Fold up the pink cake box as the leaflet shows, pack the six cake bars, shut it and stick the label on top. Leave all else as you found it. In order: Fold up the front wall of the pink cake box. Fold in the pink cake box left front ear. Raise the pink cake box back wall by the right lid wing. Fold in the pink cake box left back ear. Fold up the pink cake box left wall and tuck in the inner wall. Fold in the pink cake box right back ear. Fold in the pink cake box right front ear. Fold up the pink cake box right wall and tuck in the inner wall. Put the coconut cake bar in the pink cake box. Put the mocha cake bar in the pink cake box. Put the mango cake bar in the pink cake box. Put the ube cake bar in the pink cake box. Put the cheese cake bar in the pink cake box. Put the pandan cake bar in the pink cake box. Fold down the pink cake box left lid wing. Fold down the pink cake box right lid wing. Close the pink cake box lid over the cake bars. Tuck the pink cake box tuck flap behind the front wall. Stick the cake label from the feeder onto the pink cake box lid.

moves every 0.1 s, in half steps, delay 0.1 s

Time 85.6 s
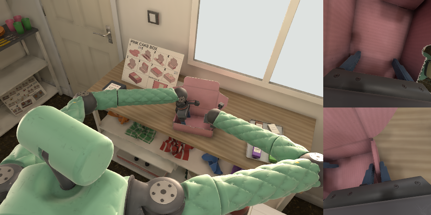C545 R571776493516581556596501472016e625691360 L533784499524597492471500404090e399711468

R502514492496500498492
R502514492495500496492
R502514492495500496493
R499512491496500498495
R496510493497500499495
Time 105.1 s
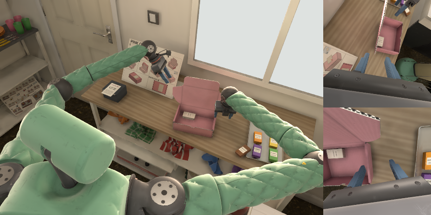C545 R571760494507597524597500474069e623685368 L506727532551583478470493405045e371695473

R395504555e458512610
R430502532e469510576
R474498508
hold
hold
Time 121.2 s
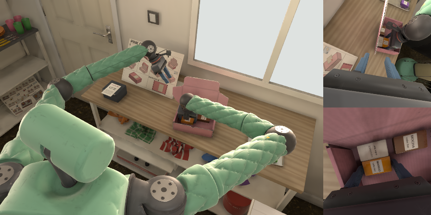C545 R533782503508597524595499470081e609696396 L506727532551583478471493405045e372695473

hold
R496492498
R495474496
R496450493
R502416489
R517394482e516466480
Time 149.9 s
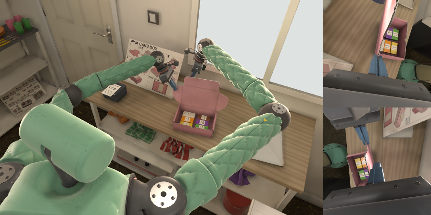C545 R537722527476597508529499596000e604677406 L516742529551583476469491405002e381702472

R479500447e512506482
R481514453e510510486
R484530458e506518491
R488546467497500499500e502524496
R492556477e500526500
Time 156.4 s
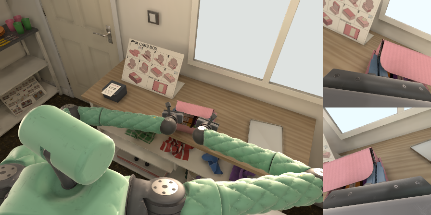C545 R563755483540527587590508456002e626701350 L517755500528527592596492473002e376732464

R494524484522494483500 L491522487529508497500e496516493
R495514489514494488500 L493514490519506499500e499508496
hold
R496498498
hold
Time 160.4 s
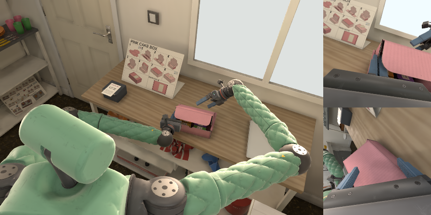C545 R551758509429570507565562545110e616703380 L516760498533510594595496468002e374733463

R499504491502500499500
hold
hold
hold
hold
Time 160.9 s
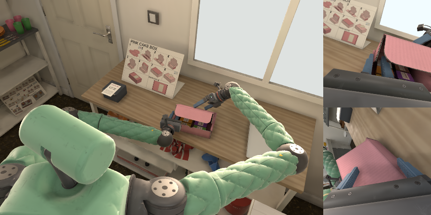C545 R550760508429570508565561545110e617704380 L516760498532511594595496468022e374734463

L496494493
L491494479
L487494466
L485492459e502508496
R496498498 L484492458500500500505e501504497
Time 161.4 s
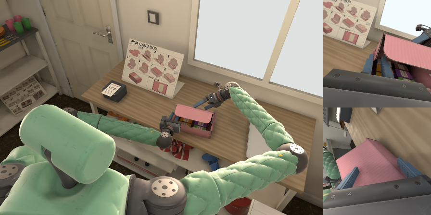C545 R550760508429570508565561545110e617703380 L514760494532511594595496468022e373735462

R495500496502498499500 L484498458e499510496
R494502494504496499500 L484504458496500501503e498514494
R496504493506494498500 L484504458480500506500e495510496
R496502493506494498500 L487502456463502513500e496500501
R493502493506494498500 L497500456451504516500e504496502
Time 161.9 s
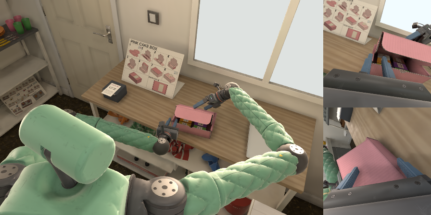C545 R549761507429570508564559549110e617704380 L510761481532526591594496468025e371736462

R493502493506496498500 L509498460447504518504e518496502
R496502493503496498500 L523496466443506519500e534494501
L533494473443506519505e547492502
L536490478441504520500e556492501
L537490480443504519500e562494500
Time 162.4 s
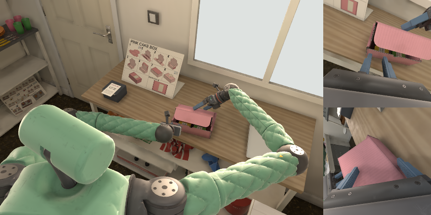C545 R549762506429570507563558552110e617704379 L516760474529567568594495466030e379734463

L537490480443506519500
L537490480443506519503
L537488480443504519500
L540488481443504519500
L538488482445506518500
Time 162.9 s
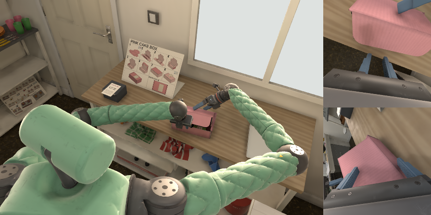C545 R549762506429570507563558552110e617704379 L526758469516596523594493465033e397734461

L534486482447506518500e578478491
L518490488469502511500e549474498
L504492495489500502505e522486500
hold
hold
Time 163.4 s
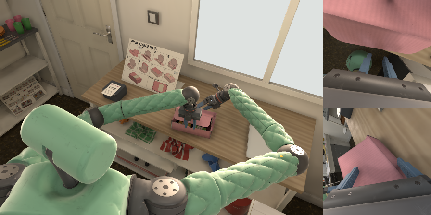C545 R549762506429570507562558552110e617704379 L533757467507599493593491465035e406731460

L499498498500500500497
hold
R499498498 L499498498
hold
hold
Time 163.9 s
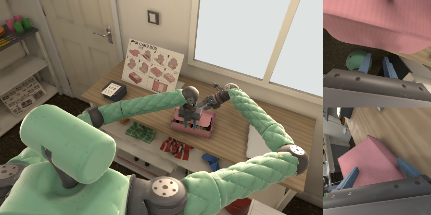C545 R549762506429570507563558552110e617704379 L533757467507599493593491465035e406731460

R498496497502502499500 L501498509502502499500
R501496497 L507500517504502499500
L508510519508500497500
R499498498 L506518516513500494500
L504520517514500493500
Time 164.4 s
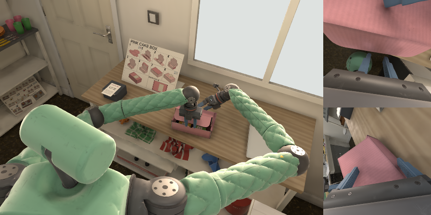C545 R549762506429570508563558552110e617704379 L534759470508600497593491464035e406730460

L504516517516498494500
L504510517516498494500
L505502518514498493500
L506496520513498494500
L506492523514500496500
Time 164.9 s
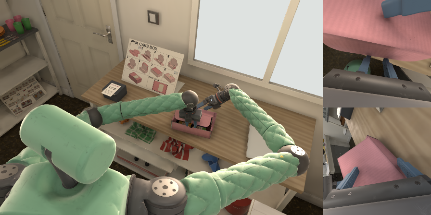C545 R549761506429570508563558552110e617704379 L536762475514599510593491464035e404730461

L507486522514500496500
L506486520511498495500
R493506493505496497500 L503500512507498496500
R490512492509490496500 L498516501503500498500
R489512495512488497500 L497520495
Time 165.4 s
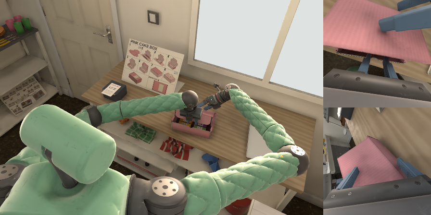C545 R549763506429570508562557555110e617705378 L537763480516597518593491464035e404730461

R489512495512490497500 L496514493
R491514494511492495500 L494506492
R494514494508492494500 L492500488e504498499
R497512495504494492500 L491496479
R497512495504494492500 L490494471501500502500
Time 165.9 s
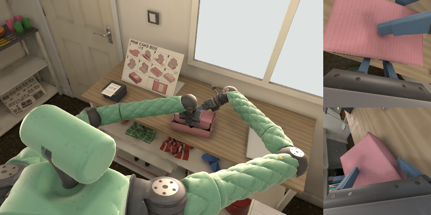C545 R547766505430571508559551563110e617706379 L536766478517597519593491464035e402731461

R497512495505494489500 L503502465504500509500
R498512494505496489500 L517512467507500514500
R498512494503496491500 L517524482508500512500
R500516493501498490500 L506530498503500505500
R497516492501498490500 L499520513
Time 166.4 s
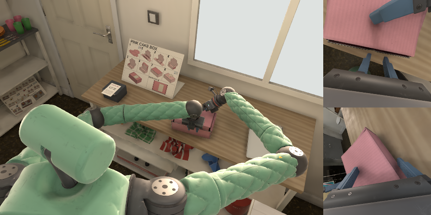C545 R547770504435576508560545566110e616706379 L539770472509597523593500464035e408731459

R496514493 L500508514
R497508495 L501498509
R499504498501500497500
R501496502 L499494496
R503482505 L497492488502502499504
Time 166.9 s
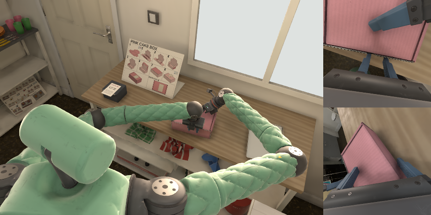C545 R547772504438578507561543567110e616706379 L539772474509597522593500464035e408731459

R511458505e497486514 L487484480507508500500
R514438500 L476476475513516501500
R518428495 L471468478516518502500e481474515
R518434491497506499480 L470466484518518502500
R520448487484534494500 L470468487518520502500
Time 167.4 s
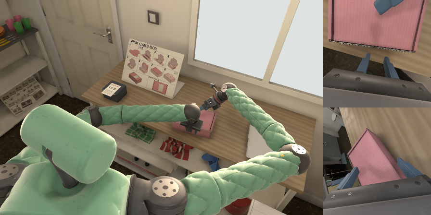C545 R552759504438578508563543565110e618700377 L534766469511594532588506453039e402726463

R522468483468564488460 L467472491516520502500
R524474482460578486500 L467470493516518502500
R526476481457582486472 L467468493516518502504
R524474482457584486500e503472501 L468468495516518502500
R524472482458584484500e499470510 L469468497516518502500
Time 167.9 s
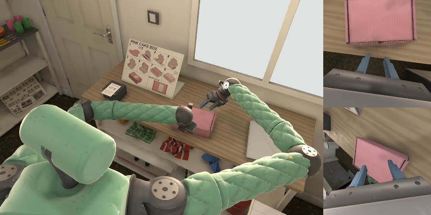C545 R559752500457589514590544495051e622692371 L526759468516589543578515440043e393720467

R517478486472558490500 L479478497511512502497
R506488494487526494500 L491488497
R501498497
hold
hold
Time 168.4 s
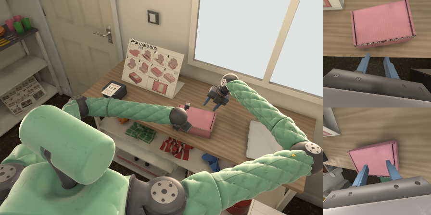C545 R562750499466593513587536466051e622689371 L523756467518587547575519436040e391717468

L496496498
hold
hold
hold
hold
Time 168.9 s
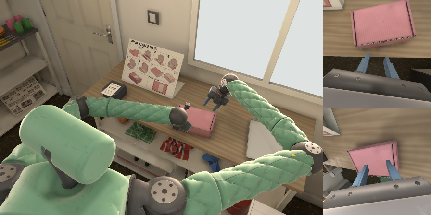C545 R561750499466593513587537467051e622689371 L523756468518587547575519437040e390717468

hold
hold
R498496497
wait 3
R494498509496500491474 L476486540
R492500520493498478460 L454476583e447480511
R487500530490498473460 L438474606e436476511
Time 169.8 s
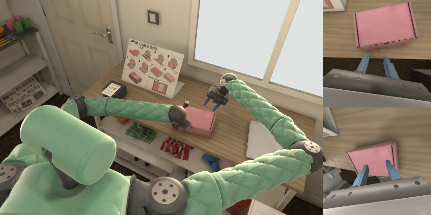C545 R561751501472596510589530466028e620688376 L519754476518587547575519437040e384715469

R486500529490498473472 L437478600500502500500e436480509
R491498516493500483500 L428478586505508504500e431478508
L416480573512514507500e422472506
L406484558518520512500e413470503
L398486546522524514500e405468498
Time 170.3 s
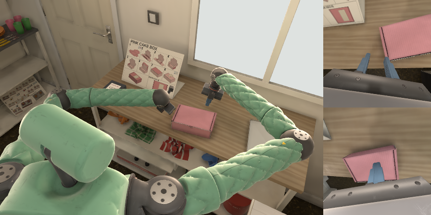C545 R560751505484599505592517465000e617687383 L499750498518584551567527431040e362707471

L391492542523526516500e399470493
L387494539523528516500e395474486
L387498536521528517500e396478480
R499498498 L388496534521528517500e395474476
L390496533522526514500e396472470
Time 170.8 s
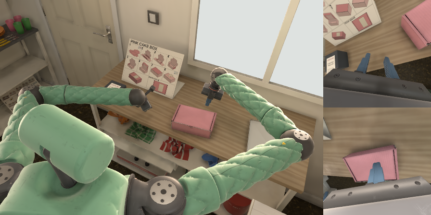C545 R559751505484599505592517465000e617687383 L469749509520575562543551425040e332698466

L390496533522526514500
L387496536523528516500
L385498536523528516500e399480452
L385498536523526516500e401478448
L386496538523526516500e405484443
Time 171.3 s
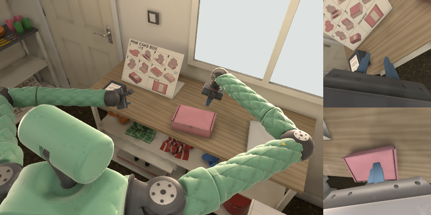C545 R560751505484599505592517465000e617687383 L440749518527565571515570430040e303691453

L387496539523528516500e410482440
L393496538522528514500
L397500547522526514500
L400508562523526516500
L419520578523528516500
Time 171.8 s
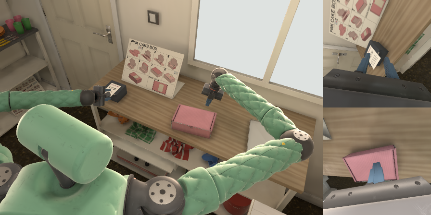C545 R560751505484599505592517465000e617687383 L409750533537554576485584448040e281688436

L441528585520526516500e495498496
L469520554513516508500e512500511
L489506519
hold
hold
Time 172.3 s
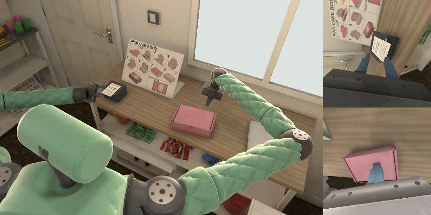C545 R560751505484599505592517465000e617687383 L403754543542550576476587456040e279687435

hold
hold
hold
L502498499
hold
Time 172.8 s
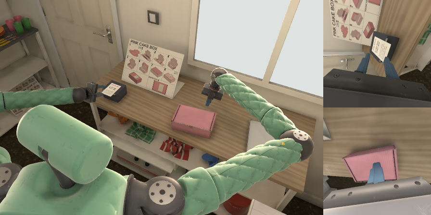C545 R560751505484599505592517465000e617687383 L404754543542550576476587456040e279687435

hold
hold
L494512494514500493500e501536497
L491526489529500486500e489578481
L488532489533500481500e491598475
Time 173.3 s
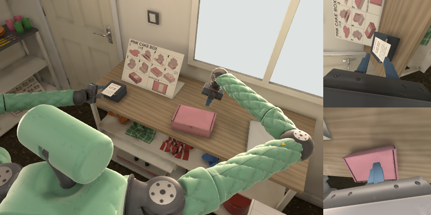C545 R560751505484599505592517465000e617687383 L403757542544540580480591465040e277694432

L489530491533500481500e495598474
L494530494536500481500e508594483
L501532502537500480500e519596489
L508528509533500481500
L511518517518500488500
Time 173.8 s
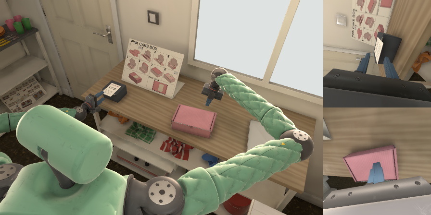C545 R560751505484599505592517465000e617687383 L403766543548506587497600495040e278717427

L513504523e530540513
L517496525
L514498522502500499460
L509496513
hold
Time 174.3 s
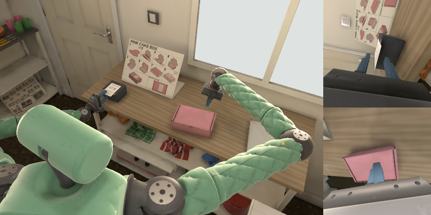C545 R560751505484599505592517465000e617687383 L407766548549504587498600497040e283723429

hold
L496496498
hold
hold
hold
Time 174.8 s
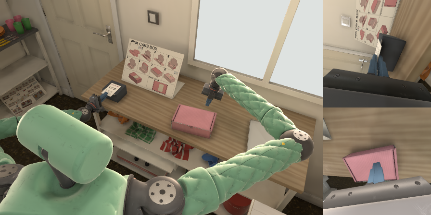C545 R560751505484599505592517465000e617687383 L407766548549503587498600497000e283723429

L498494497
L493484490
L494466480
L503434469e489464505
L527418461500500500500
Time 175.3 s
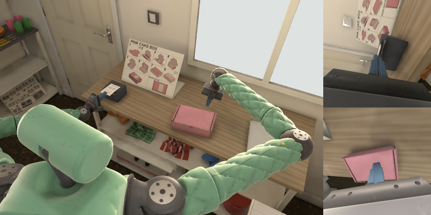C545 R560751505484599505592517465000e617687383 L407759545548503587498600497000e280718428

L561438455
L592470451e550502546
L603490453e563516552
L605494452500498500500e569518553
L604498450498498501500e576522553
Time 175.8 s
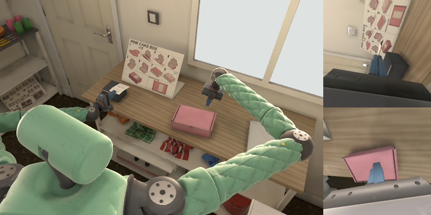C545 R560751505484599505592517465000e617687383 L429751533548504588498600496000e290717438

L604498450498496501500e581524554
L601498450498496501500e584526550
L604496447498496501500e591526550
L598496449497496502500e592526545
L600498448496496501500e597530541
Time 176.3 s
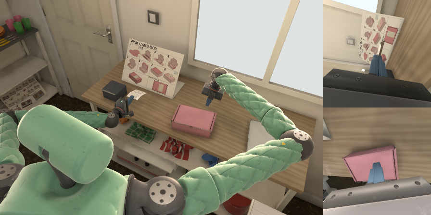C545 R560751505484599505592517465000e617687383 L457751520545507589497600494000e311722451

L599498451497496499500e599530537
L600498452498496501500e607530535
L602498454498496501500e609528531
L607498451498496501500e617528528
L607500451498496501500e621528523
